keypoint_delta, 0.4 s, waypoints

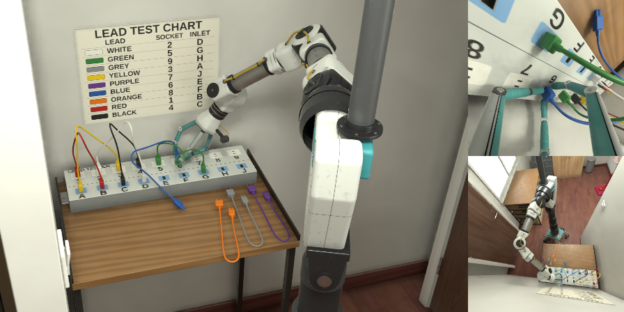R -142 1234 1828, -58 81 -6, -76 -57 -32, 24, tips 0 -11 194, 20 8 198, -21 7 198. Base. Camera 2116, 2 56 83, 100 -3 0

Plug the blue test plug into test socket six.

R503495500502503502496498499t500494503i501501500m500500500 B500500500
